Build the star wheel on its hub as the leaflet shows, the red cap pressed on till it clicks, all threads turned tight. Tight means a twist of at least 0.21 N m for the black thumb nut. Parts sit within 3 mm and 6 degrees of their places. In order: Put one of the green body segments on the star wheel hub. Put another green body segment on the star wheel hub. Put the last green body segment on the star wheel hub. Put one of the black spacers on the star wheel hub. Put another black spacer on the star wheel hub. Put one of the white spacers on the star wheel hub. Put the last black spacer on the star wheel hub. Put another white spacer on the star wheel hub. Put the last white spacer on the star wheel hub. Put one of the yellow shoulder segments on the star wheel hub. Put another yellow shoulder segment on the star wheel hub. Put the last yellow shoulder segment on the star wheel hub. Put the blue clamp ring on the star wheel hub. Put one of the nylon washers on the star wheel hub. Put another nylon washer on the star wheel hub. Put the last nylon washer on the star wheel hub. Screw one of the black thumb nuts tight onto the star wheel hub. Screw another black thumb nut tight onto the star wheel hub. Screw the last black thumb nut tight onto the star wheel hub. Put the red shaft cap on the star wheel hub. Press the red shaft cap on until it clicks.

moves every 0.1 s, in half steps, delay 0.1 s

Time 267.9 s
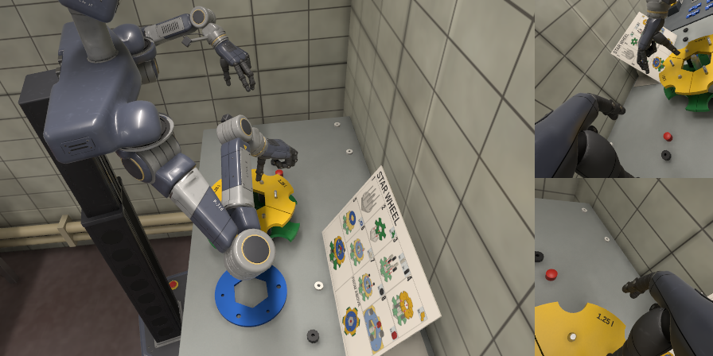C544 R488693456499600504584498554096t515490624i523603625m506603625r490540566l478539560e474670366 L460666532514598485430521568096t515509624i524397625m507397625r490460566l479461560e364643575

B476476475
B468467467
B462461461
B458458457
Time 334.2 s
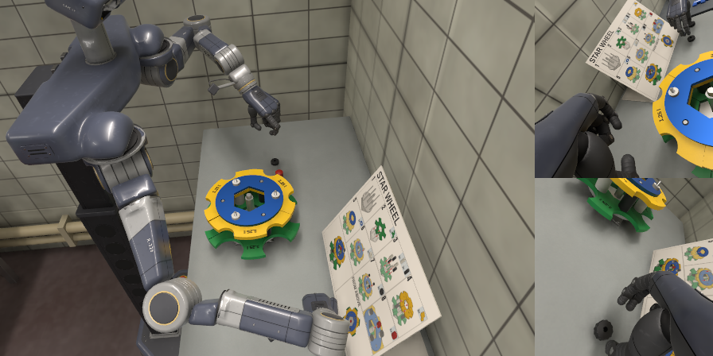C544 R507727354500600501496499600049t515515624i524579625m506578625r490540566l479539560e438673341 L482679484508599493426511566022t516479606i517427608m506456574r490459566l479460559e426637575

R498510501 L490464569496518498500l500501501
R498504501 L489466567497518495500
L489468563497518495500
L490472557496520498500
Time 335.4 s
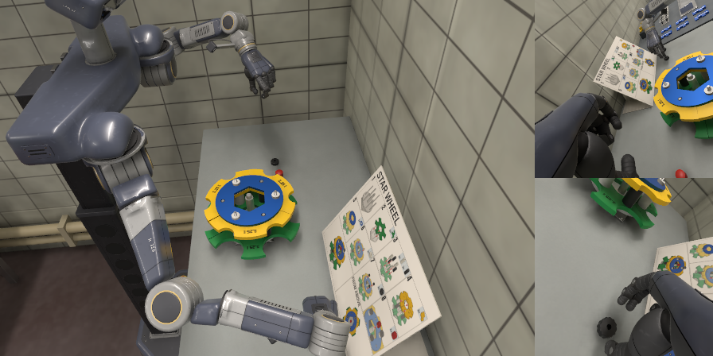C544 R507730353500600500496500600049t515515624i524579625m506578625r490540567l478539560e438673342 L479666510511598482450521584022t516479606i517427608m506456574r490460566l478461560e398646576

hold
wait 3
R498514501t500505500i500495500m500495500
R499530503
R499534503t500505500i500495500m500495500 L498500501
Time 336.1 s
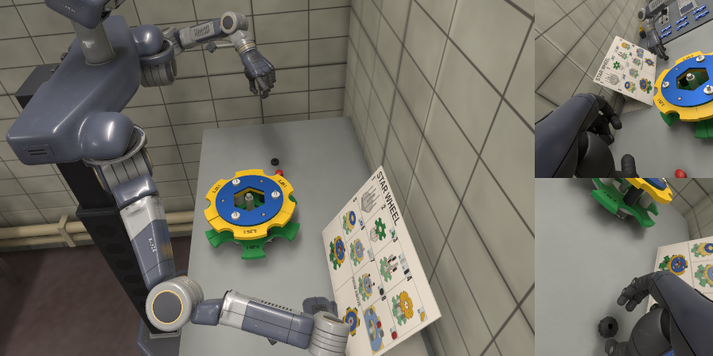C544 R507732354500600500496500600044t515517625i524576625m506576625r490540567l478539560e439674342 L479666510511598482450521584022t516479606i517427608m506456574r490460566l478461560e398646576

R500530500t500504500i500495500m500495500
R500526500t500504500i500495500m500495500
R497520499499500498500t500504500i500495500m500495500 L497500499
R497510499t500505500i500495500m500495500
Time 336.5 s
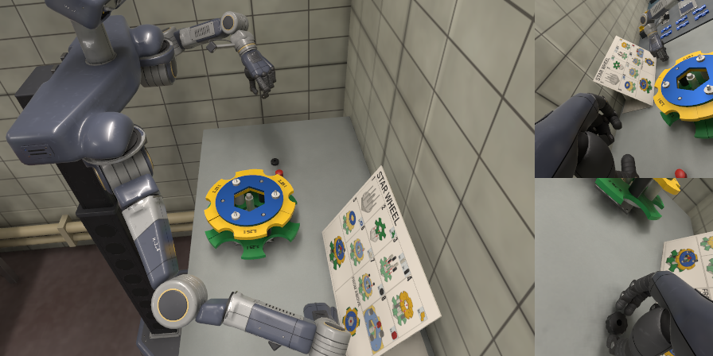C544 R508739354500600500496500600033t515522625i524570625m506570625r490540567l478539560e440675345 L479666510511598482450521584022t516479606i517427608m506456574r490460566l478461560e398646576

Rt500505500i500496500m500495500
R498500501t499505500i500495500m500495500
Rt499500500i500495500m500495500
Rt500505498i500498499m500498499r500500499
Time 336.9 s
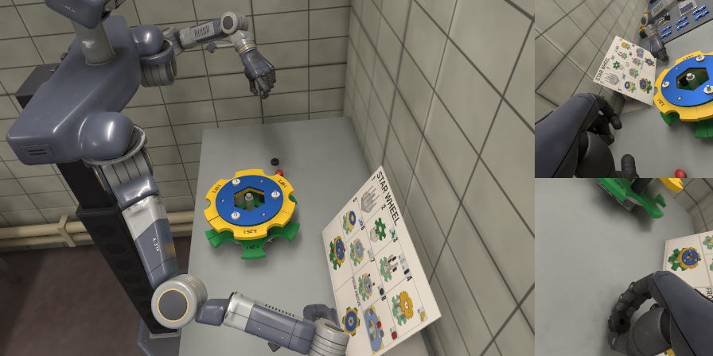C544 R507740354500600500496500600024t515526625i524565626m506565626r490540567l478539560e440676345 L479666510511598482450521584022t516479606i517427608m506456574r490460566l478461560e398647576

Rt502515496i499496498m500496497r500500497l500500498
Rt503523493i499493497m500493496l501500497
R498498501t502522493i499491497m500491496r500500497
R498494501t502520494i498490497r500500497l501501497
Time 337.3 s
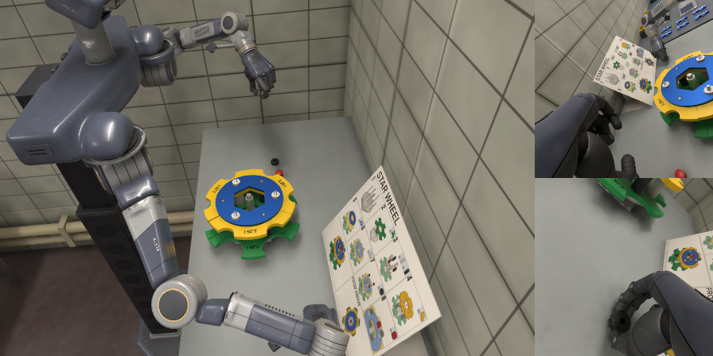C544 R507740354500600500496500600022t515528624i524565625m506564625r490540564l479539557e440676345 L479666510511598482450521584022t516479606i517427608m506456574r490460566l478461560e398647576

R498488501i498489497r500500497
R497476499r500500497l500500498
R497464499r500500497l500500498e497486488
R495440503e491480479
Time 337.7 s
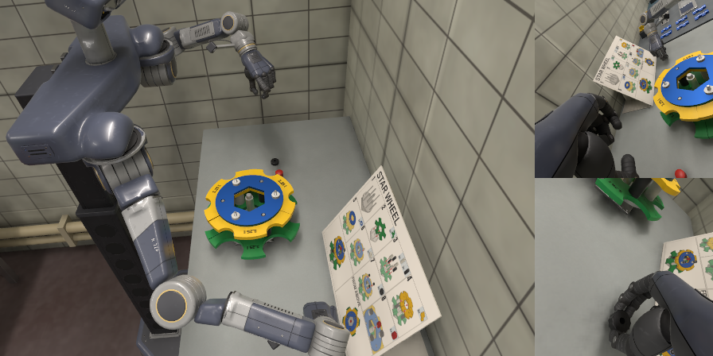C544 R507736354500600500496500600022t515528624i524565625m507564625r490540560l479540555e439676344 L479666510511598482450521584022t516479606i517427608m506456574r490460566l478461560e398647576

R492418510500498500500r500501497l500501498
R487406523
R482406538
R473416554r499501499l500501498
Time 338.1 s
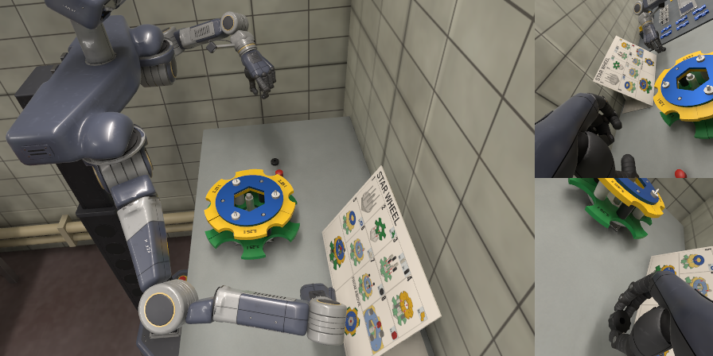C544 R506719357501600500495500600022t515528624i524565625m507564625r490541557l479541552e436672340 L479666510511598482450521584022t516479606i517427608m506456574r490460566l478461560e398646576

R466428568501498502500e482504495
R460444581e483510499
R456458589r500502499e483516507
R453470593e486522512
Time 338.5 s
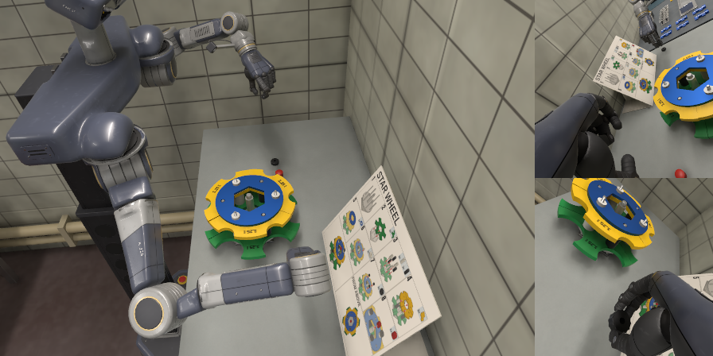C544 R498704373500600500494500600022t515528624i524565625m507564625r490542556l478542551e432673339 L479666510511598482450521584022t516479606i517427608m506456574r490460566l478461560e398647576

R454478595e491524515
R453482596500498500500e497524517
R453482596e500520519
R454484595e506518520
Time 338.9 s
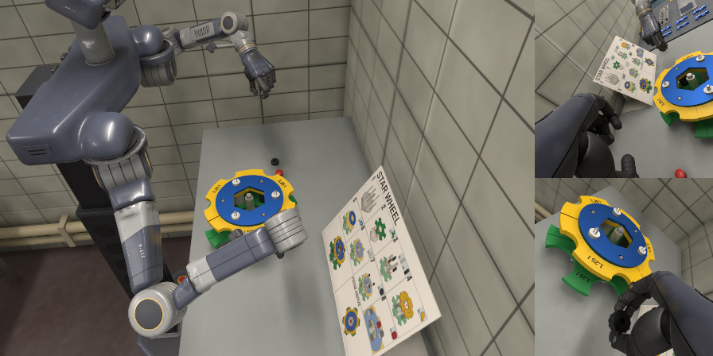C544 R488699394500600499493501600022t515528624i524565625m507564625r490543556l478542550e429678342 L479666510511598482450521584022t516479606i517427608m506456574r490460566l478461560e398647576

R454484595e513516520
R453484596503498501500e520514520
R452484594e529510522
R453484593e537508524
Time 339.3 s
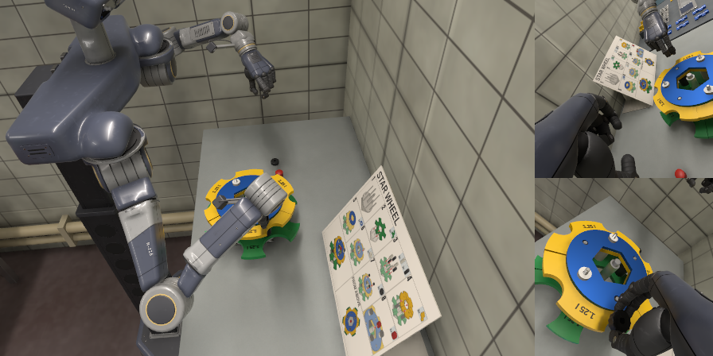C544 R478696415500600500492500600022t515528624i524565625m507564625r490543556l478542550e432682346 L479666510511598482450521584022t516479606i517427608m506456574r490460566l478461560e398646576

R454484595e546504527
R453484596e554500531
R452484594500498500500e561496539
R453484593e567492547
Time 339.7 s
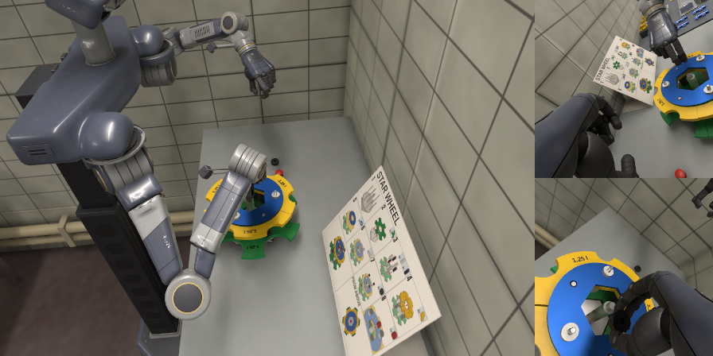C544 R468693436500600500492500600022t515528624i524565625m507564625r490543556l478542550e442682352 L479666510511598482450521584022t516479606i517427608m506456574r490460566l478461560e398647576

R455484592e568490553
R457490583t503520494e559492557
R462500570503500501500e544496552
R475516543
